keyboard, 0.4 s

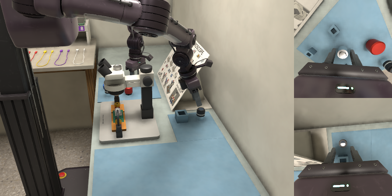R 203 557 970, 34 94 5, 14 0 -99, 48. L -63 623 1301, 0 100 0, -61 0 -80, 46. Base. Camera 655, 0 49 87, 100 1 0

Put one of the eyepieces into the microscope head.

R> d5 f11 w1 L> x32
